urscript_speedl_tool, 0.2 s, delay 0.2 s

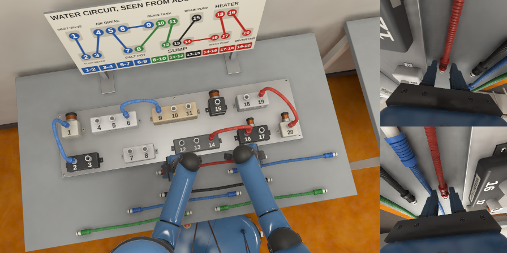R 284 1331 153, 42 90 6, -15 0 99, 29. L -93 1332 98, -43 90 -7, 14 -1 -99, 33. Base. Camera 1361, 0 98 21, 100 0 0

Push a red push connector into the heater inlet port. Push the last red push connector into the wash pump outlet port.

speedl(in_tool([0.001, 0.000, 0.003, 0.00, 0.00, 0.00]), a=5) # right
rq_move(177) # right
speedl(in_tool([0.000, 0.000, 0.003, 0.00, 0.00, 0.00]), a=5) # left
rq_move(165) # left
set_base([0.000, 0.000, 0.00])
